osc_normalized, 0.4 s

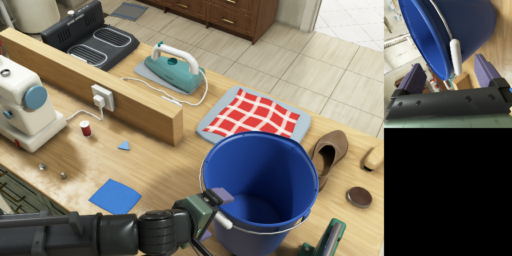R 508 466 276, 21 78 -60, -16 -58 -80, 94. Camera 688 106 995, -37 56 -74, 84 55 0

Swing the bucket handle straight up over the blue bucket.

[0.000, 0.001, -0.022, 0.011, -0.004, 0.000, -0.99]
